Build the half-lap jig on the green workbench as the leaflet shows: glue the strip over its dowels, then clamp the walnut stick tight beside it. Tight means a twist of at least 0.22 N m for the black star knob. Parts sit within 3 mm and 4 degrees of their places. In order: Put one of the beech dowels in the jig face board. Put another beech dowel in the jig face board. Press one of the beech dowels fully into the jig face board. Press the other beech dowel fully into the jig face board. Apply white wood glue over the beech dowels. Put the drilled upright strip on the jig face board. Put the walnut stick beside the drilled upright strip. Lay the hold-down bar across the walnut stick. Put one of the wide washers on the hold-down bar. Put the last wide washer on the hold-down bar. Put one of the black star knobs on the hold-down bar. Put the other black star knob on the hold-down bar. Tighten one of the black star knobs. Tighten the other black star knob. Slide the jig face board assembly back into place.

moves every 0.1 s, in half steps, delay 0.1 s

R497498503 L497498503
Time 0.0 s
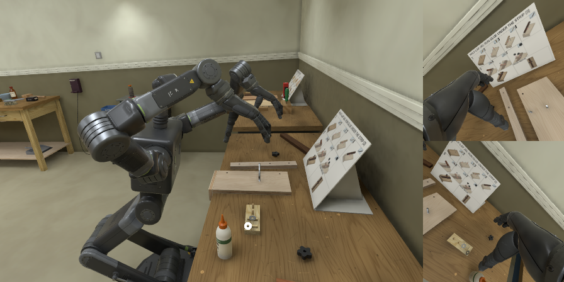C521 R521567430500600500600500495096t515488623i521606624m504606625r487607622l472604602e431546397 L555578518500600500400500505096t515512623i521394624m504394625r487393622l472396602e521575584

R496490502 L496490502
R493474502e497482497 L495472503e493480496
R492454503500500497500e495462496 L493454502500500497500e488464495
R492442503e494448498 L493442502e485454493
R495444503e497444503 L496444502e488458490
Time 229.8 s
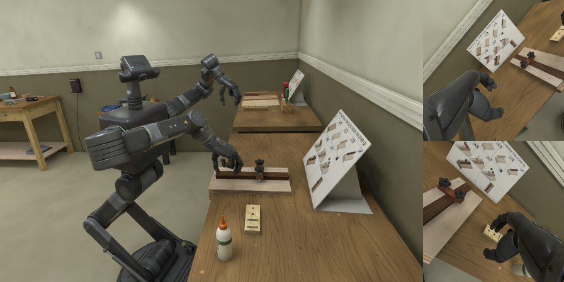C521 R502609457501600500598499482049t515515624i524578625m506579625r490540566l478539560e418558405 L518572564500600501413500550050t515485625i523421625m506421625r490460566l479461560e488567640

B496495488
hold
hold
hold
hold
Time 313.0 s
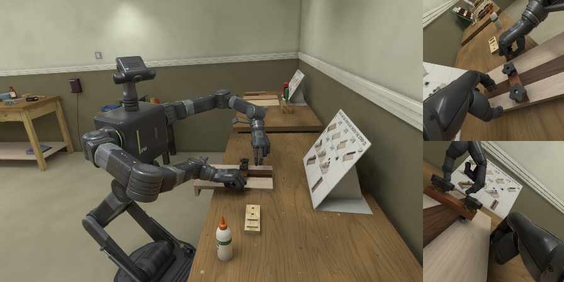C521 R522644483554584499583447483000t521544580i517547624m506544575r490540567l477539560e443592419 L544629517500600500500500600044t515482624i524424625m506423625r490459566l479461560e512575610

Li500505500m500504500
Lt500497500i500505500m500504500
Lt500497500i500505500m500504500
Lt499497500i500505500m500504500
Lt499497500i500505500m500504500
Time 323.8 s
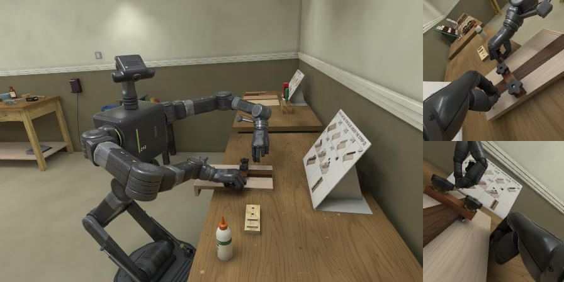C521 R522644483553584499583447483000t521544580i519541621m506544575r490540567l477539560e443591419 L544628517500600500538500592000t515454622i524450625m506452624r490459558l479459553e515578603

L497498500500534500500e511500469
L496496499500510500500r500499499l500499499
Ri499500500 L497496500500502500500r500498499
Ri500499500 L497498500
hold
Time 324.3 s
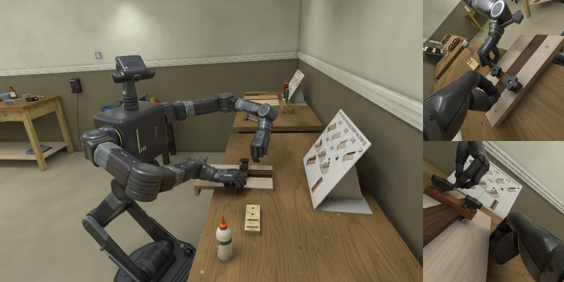C521 R522643483554584499583447483000t521544580i519541621m506544575r490540567l477539560e443591419 L544628517500600500552500585000t515453622i524450625m506452624r490457556l478458551e516578599

hold
hold
L497498500500530500500
Ri499500500 L497498500501560498500
L500498497500576500500
Ri499501500 L498498499500572500500e513498424
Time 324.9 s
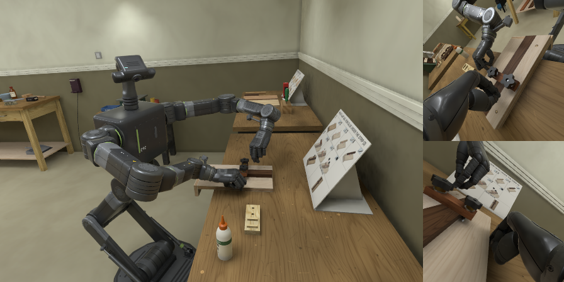C521 R522643482554584499583447483000t521544580i518541622m506544575r490540567l477539560e443591419 L544628517501600500573500568000t515453622i524450625m506452624r490457556l478458551e518580589

L496498499500548500500
Ri499502500 L497496500
hold
hold
hold
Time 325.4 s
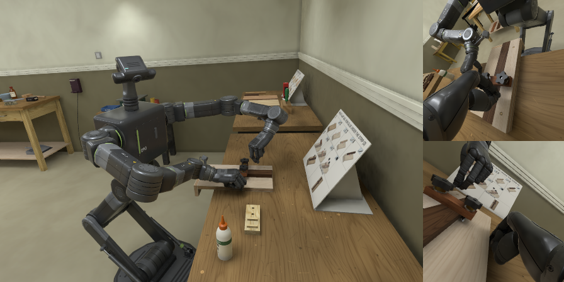C521 R522643483554584499583447483000t521544580i518542621m506544575r490540567l477539560e443592419 L544628517500600500589500546000t515453622i524450625m506452624r490457556l478458551e519579583

L498498499501544498500
L497498500500582500500
Ri499500500 L497498497502566501500
Ri500499500 L497498500502530501500
hold
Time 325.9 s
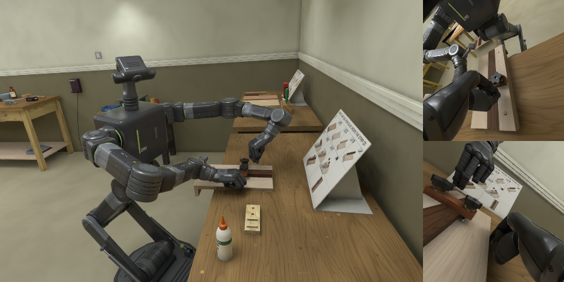C521 R522644482554584499583447483000t521544580i518542621m506544575r490540567l477539560e443592419 L544629516500600500600500508000t515453622i524450625m506452624r490457556l478458551e519580572

Ri500497499
Ri501496498
hold
Lt504474486i495515493m498513492
Ri500497499 L497496500t502486492i498506497m499504496r500501502l500501501
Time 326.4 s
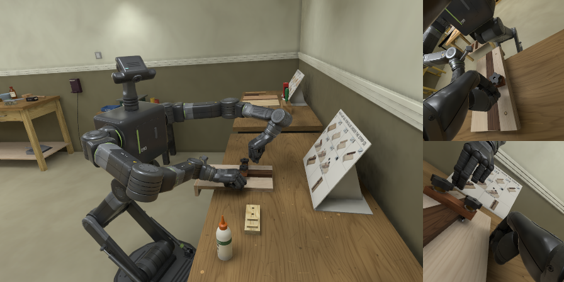C521 R522643482554584499583447483000t521544580i519540621m506544575r490540567l477539560e443592419 L544629517500600500600500506000t515453622i524450625m506452624r490457556l478458551e519580571

Ri500497499 Lt500510501i500489501m501484502r500501504l501501503
Lt499527503i500475501m501474503r500502508l501502507
Lt499528503i501476501m500479501r500501505l500501505
Ri500498499 Lt499521502i499483500m500485500l500501502
Lt500509500r500500502l500500502
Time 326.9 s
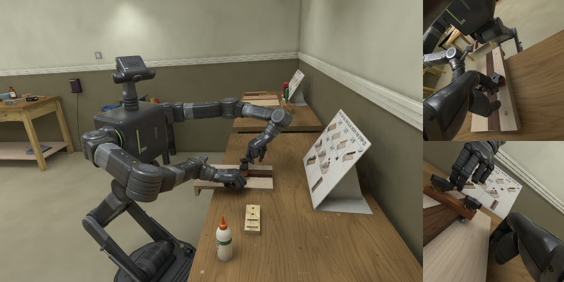C521 R522643482554584499583447483000t521544580i519539621m506544575r490540567l477539560e443592419 L544628517500600500600500506035t515477625i525427626m506429626r490459563l479460557e519579571

Ri500499499
hold
Ri499500500 Lr500500502l500500501
L497498500498492499500
L497498500498458499500r500501501l500501501e501496538
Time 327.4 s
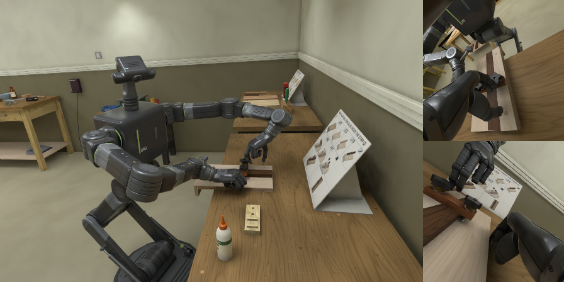C521 R522643483554584499583447483000t521544580i519540621m506544575r490540567l477539560e443592419 L544628517500600500600500506044t515483625i524424626m507424626r490459565l479460559e519579571

L499498502500420500500e498498575
L497498503500400500500e493500600
Ri499500500 L497498503500394500500e486500607
Ri499501500 L497496500498392499500e479496606
L498496499498394499500e473490598
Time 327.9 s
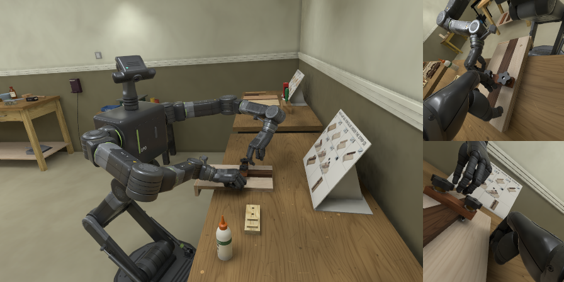C521 R522644483554584499583447483000t521544580i519540621m506544575r490540567l477539560e443591419 L544629517501600501568499573044t515483625i524424626m507424626r490460566l479461560e517579596

Ri499501500 L497496500497396500500e472484584
L497498500497402500500e474478567
L496496499497436500500
L497496497
L498498499498494499500
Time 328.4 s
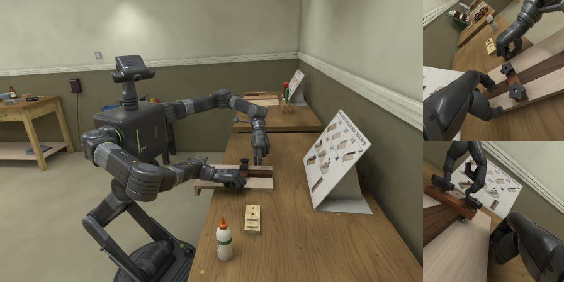C521 R522644483554584499583447483000t521544580i518541621m506544575r490540567l477539560e443591419 L544628517500600500501500600044t515483625i524424626m507424626r490460566l479461560e512575610

Ri500499500
hold
hold
Lt500497500i500503500m500503500
Lt500494500i500506500m500506500
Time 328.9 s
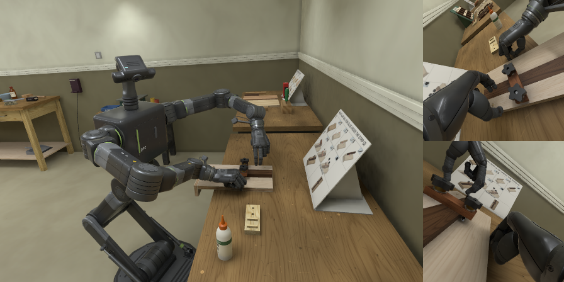C521 R522644483554584499583447483000t521544580i518541622m506544575r490540567l477539560e443591419 L544628517500600500500500600043t515482625i524424626m507424626r490460566l479461560e512575610

hold
Ri499500500 Lt500495500i500506500m500506500
Ri499501500 Lt500495500i500506500m500506500
Lt500495500i500506500m500506500
Ri499501500 Lt500495500i500506500m500506500
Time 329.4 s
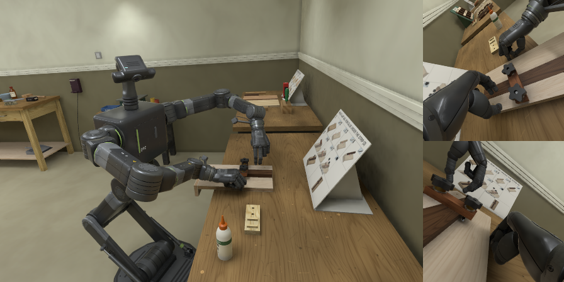C521 R522644483553584499583447483000t521544580i518541622m506544575r490540567l477539560e443591419 L544628517500600500500500600027t515475625i524433626m507433626r490460566l479461560e512575610

Lt500495500i500506500m500506500
Lt500495500i500507500m500506500
Lt500495500i500507500m500506500
Lt500494500i500507500m500506500
Lt500494500i500507500m500506500
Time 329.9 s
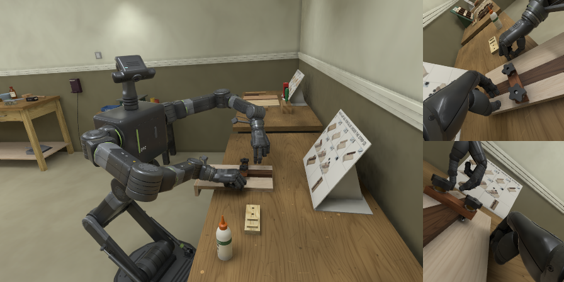C521 R522644483553585499583447483000t521544580i518541621m506544575r490540567l477539560e443591419 L544628517500600500500500600008t515467625i524444626m507443626r490460566l479461560e512575610

Ri499500500 Lt500494499i500506499m500506499
Ri500499500 Lt500494499
Lt500495500
Lm500501500
Lt500499500i500501500
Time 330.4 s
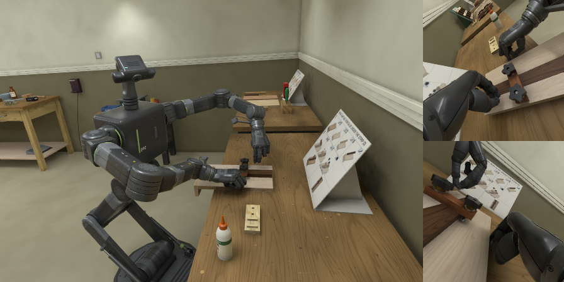C521 R522644483553584499583447483000t521544580i518541622m506544575r490540567l477539560e443591419 L544628517500600500500500600000t515460625i524449625m507449625r490460566l479461560e512575610

Lt501488495i498507498m499507497r500500499l500499499
Ri499500500 Lt502476489i496512495m498512494r500500497l501500497
Ri499501500 Lt504467482i495517492m498516490l501500497
L498498499500514500500r500500497l501499497
Ri499502500 L498498499500542500500t505472484m501512492r500500497l501500497
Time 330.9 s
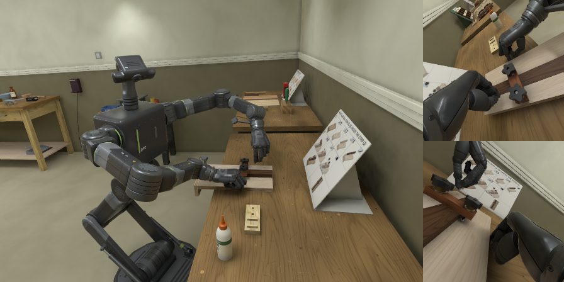C521 R522644483553584499583447483000t521544580i518541622m506544575r490540567l477539560e443591419 L544628517500600500503500600000t515453622i523450625m505454623r490460563l479461556e512575610

L497498500501566498500r500500497l500500498
L498498499500576500500r500500497l500500498
L497498497500564500500r500500497l500500498
L496496499500534500500l500499498
Lr500499498l500499498
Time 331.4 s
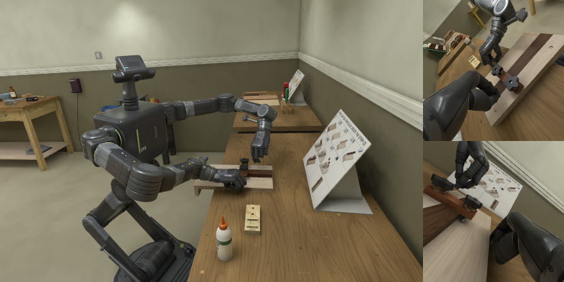C521 R522644483553585499583447483000t521544580i518542622m506544575r490540567l477539560e443591419 L544629516500600500551500586000t516453622i524450626m505454623r491460559l479460553e516579600

Ri499500500
Ri500499500 Lm499511493l500499499
L498496499t504474485i496516492r499499499
R498486496i500497499 L500484497t502484492i498508496m500503497r499500501l500500501e501486496
R497472492i501496498 L498466496t500508500i501491500m501484502r500500504l501501503
R495458490e494470489 L497456497t499526503i502480500m501472503r500501508l501502507
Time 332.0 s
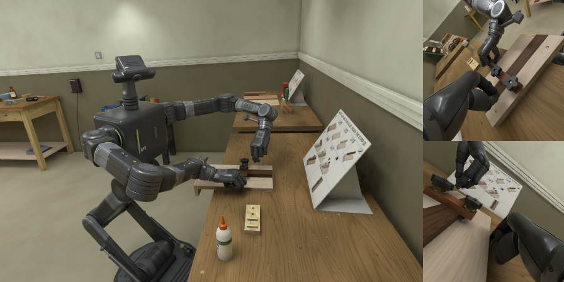C521 R522642482554584499583447483000t521544580i518541621m506544575r490540567l477539560e442590418 L544627517500600500552500586000t516453622i523447626m506453623r490459558l478459552e516577599

R497450492i499503502e495462490 L497460500t499527503i501477500m501477502
R497442495i498507504e495460493 L497474500t499524502i500482500m500482501l500500503
R497436497i498507503e494458492 Lr500500502l500500502
R497440497i499504501e494462495
R496452499i500502501e495470496
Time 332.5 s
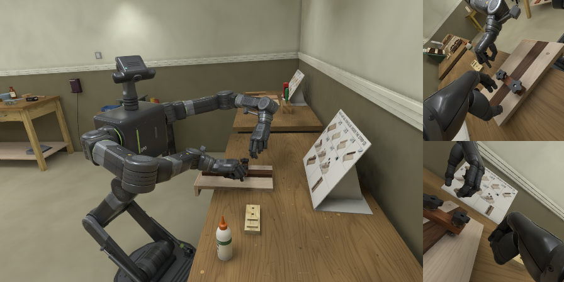C521 R522628481554584499583447483000t521544580i518546624m506544575r490540567l477539560e441580417 L544620516500600500552500586044t515482625i524423626m507423626r490460565l479461559e516575599

R496472499 L497498500
R497488500
hold
hold
hold
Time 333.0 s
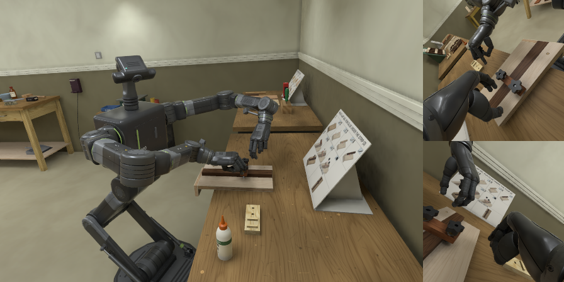C521 R522624481554584499583447483000t521544580i518547624m506544575r490540567l477539560e441578416 L544620517500600500552500586046t515483624i524423626m507423626r490460566l479461559e516575599

hold
hold
R496496499
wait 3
Rt500500502i499503501
Rt499499514i499516504m500500509
Rt497484536i500534505m499511531
Rt495457542i505548501m499540547l501500500
Rt495447527i505541496m500553539
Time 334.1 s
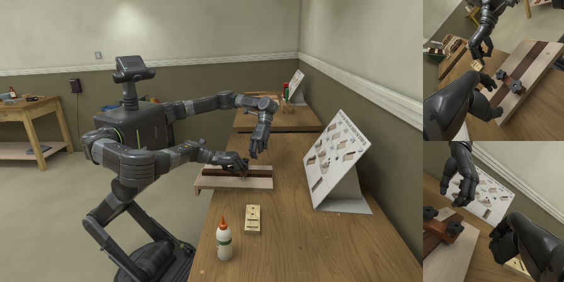C521 R521623481554584499583447483000t520542596i517563628m506544587r490540567l477539560e440578416 L544620517500600500552500586046t515483624i524423626m507423626r490460566l479461559e516575599

Rt497463509i506526496m501549519
Rt499481498i503514497m501528503
Rt500492498i502507498m501513499
hold
hold
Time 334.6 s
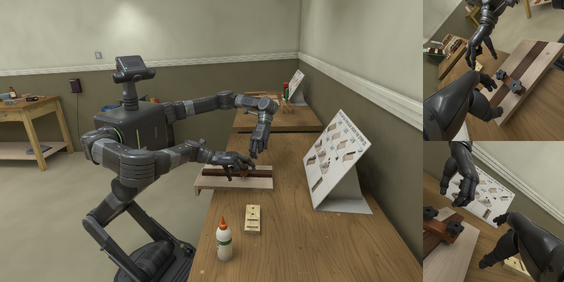C521 R521623481554584499583447483096t515489623i523605625m506605625r490540567l478539560e440578416 L544620517500600500552500586046t515483624i524423626m507423626r490460566l479461559e516575599

R490496512494490500500 L501498487
R481496525487480502500 L505498476
R474496533483472504500 L505498470
R471498536482468506500e499472502 L505498473500494500500
R470498535480468504500e497468503 L503496484501458498500
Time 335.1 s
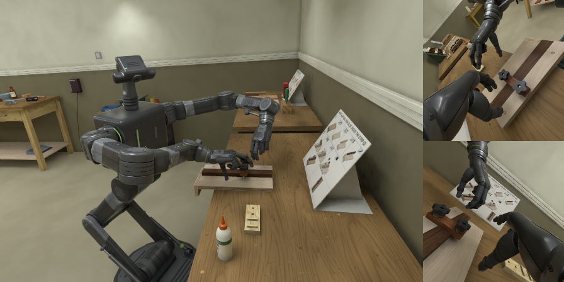C521 R518623486552585499586448500096t515487623i524606624m506606625r490540567l478539560e440574416 L545620512500600500552500586046t515483624i524423626m507423626r490460566l479461559e517575594

R470498535480468504500e497470503 L500496494501420498500
R473496535482470503500e499470504 L496494502498406499500
R475498532483472504500 L493498502497408500500e478460553
R479496527486474504500 L497494497498414499500
R480496523486476504500 L497498497498420499500
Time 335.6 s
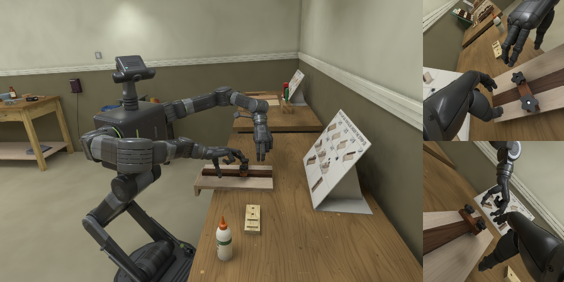C521 R512623495549587498583453529096t515487623i524606624m506606625r490540566l478539560e440568418 L546620511500600501493499600046t515483624i524423626m507423626r490460566l479461559e513569605

R480494523486476504500 L497496497498424499500
R478496529485472503500 L497498500497448500500
R474498533483470504500e503456518
R474498533480468504500e505452525 L497498500500496500500
R476496534480468504500e505452528
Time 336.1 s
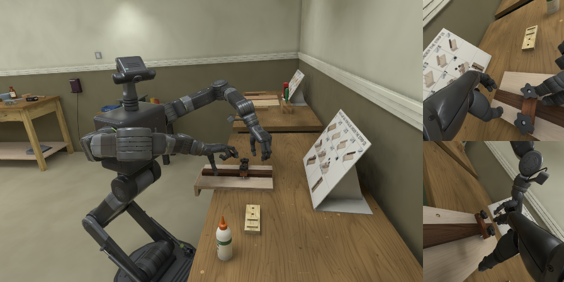C521 R506623503547588498574463557096t515487623i524606624m506606625r490540567l478539560e441557422 L546620511500600500445501583046t515483624i524423626m507423626r490460566l479461559e511562607

R473496535482468506500e504452530
R471494533482468506500e502446534
R471494533480468504500e503444539
R473496535482468503500e505444546
R471498536480468504500e504442554
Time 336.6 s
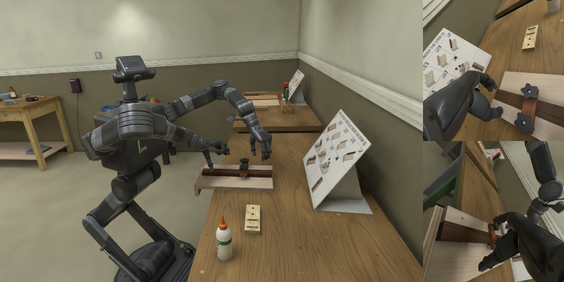C521 R500622512544590495554478581096t515487623i524606624m506606625r490540567l478539560e442543431 L545620511500600500445500583046t515483624i524423626m507423626r490460566l479461559e511561606

R471496536480468504500e500440561
R470500538480468504500e499442568
R471500536483470504500e497444574
R475508529486474504500e502462562
R478520523487478502500e509484548
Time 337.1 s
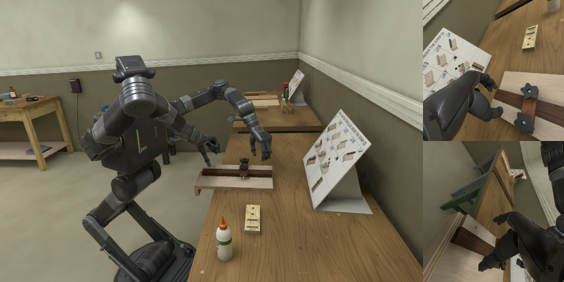C521 R493623521543590492530494595096t515487623i524606624m506606625r490540566l478539560e442529448 L546620511500600500445500583046t515483624i524423626m507423626r490460566l479461559e511561606

R484530515490486502500e519508524
R491534508496492502500e525524508
R495532503e525532495
R496530499
R496520499
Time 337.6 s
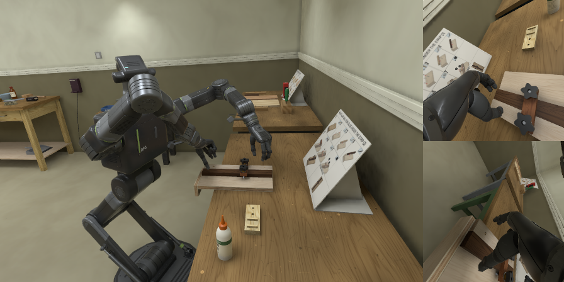C521 R490631524542590491521500598096t515487623i524606624m506606625r490540566l478539560e447535450 L546620511500600500445500583046t515483624i524423626m507423626r490460566l479461559e511561606

hold
hold
R497498500
hold
hold
hold
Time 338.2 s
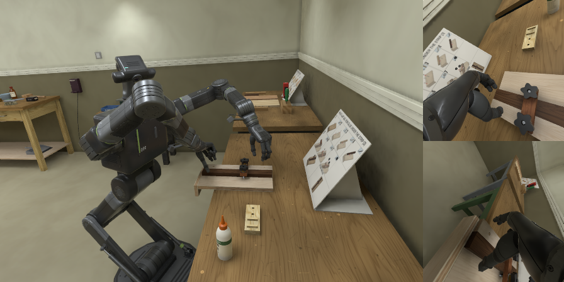C521 R490633524542590491521500598096t515487623i524606624m506606625r490540567l478539560e448536449 L546620511500600500445500583046t515483624i524423626m507423626r490460566l479461559e511561606

R498508499498498499500
R498518499
R498522499
R498522499
R500518497498498499500
R497516497
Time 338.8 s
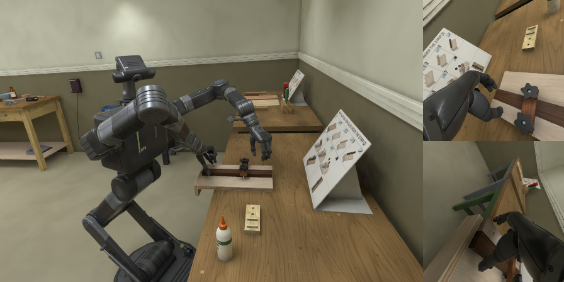C521 R491637524542590491520500598096t515487623i524606624m506606625r490540567l478539560e451541448 L546620511500600500445500583046t515483624i524423626m507423626r490460566l479461559e511561606

hold
R496502499
hold
hold
Rt500505501i500495501m500495500
hold
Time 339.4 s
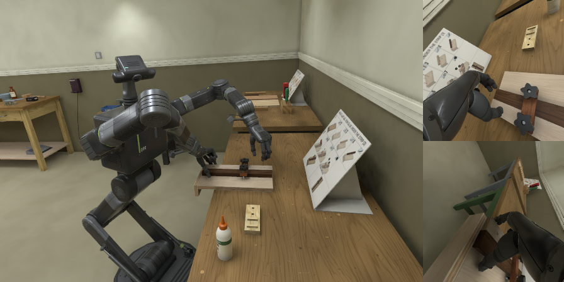C521 R491640524543590491520501598096t515487623i524605624m506606625r490540566l478539560e452543448 L546620511500600500445500583046t515483624i524423626m507423626r490460566l479461559e511561606

Rt500506501i500495500m500495500
Rt500507501i500495500m500495500
Rt500507500i500495500m500495500
Ri500494500m500495500
Rt500504500i500495500m500495500
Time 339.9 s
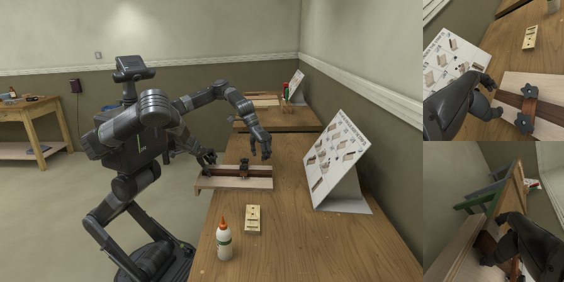C521 R491640524543590491520501598083t515499624i523596625m506597625r490540567l478539560e452543448 L546620511500600500445500583046t515483624i524423626m507423626r490460566l479461559e511561606

Rt500506500i500498500m500495500
Rt500502500i501500500m500495500
Rt500505500i500496500m500498500r500500499
Rt500517501i500490501m500493500r500500498l501501498
Rt501530499i499484501m500486499r500500497l501501497
Rt502540496i499479500m500481498r500500497
Rr500500497l501500497
Rt502539495i498479500m500481498r500500497
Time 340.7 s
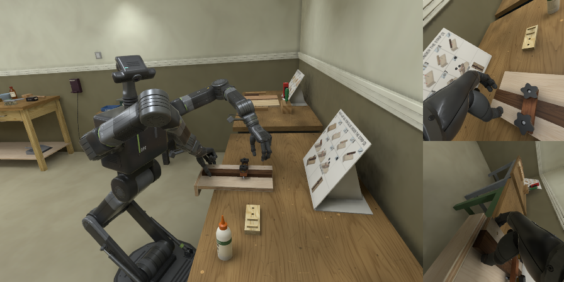C521 R491640524543590491520501598076t515502625i524593625m506593625r490540563l479540556e452543448 L546620511500600500445500583046t515483624i524423626m507423626r490460566l479461559e511561606

Rr500500497l500500498
Rr500500497l500500498
hold
Rr500501497l500501498
R501498498
R512498489r500501498l500501498
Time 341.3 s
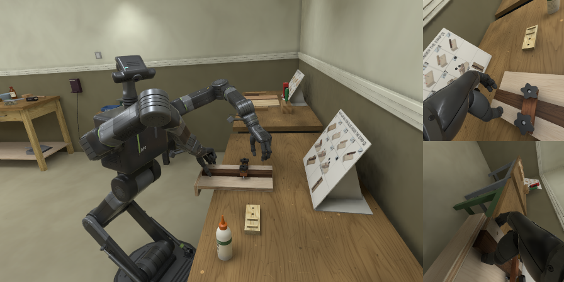C521 R491640524543590491520501598076t515502625i523593625m506593625r490541558l478540552e452543448 L546620511500600500445500583046t515483624i524423626m507423626r490460566l479461559e511561606

R527500478r500501499
R540500469r500501499l500501499
R546500466501500498500i498478500r500501499
R547502464r500501499
R544502464
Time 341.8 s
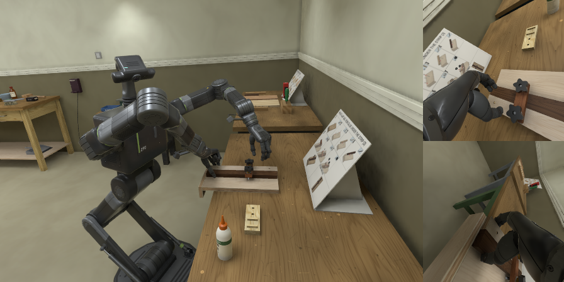C521 R497640520543590492518501598076t517503625i524594625m507593625r490542556l478541551e451542447 L545620511500600500445501583046t515483624i524423626m507423626r490460566l479461559e511561606

R538502472
R531500479
R524500484
R519500490500500500500
R516500490
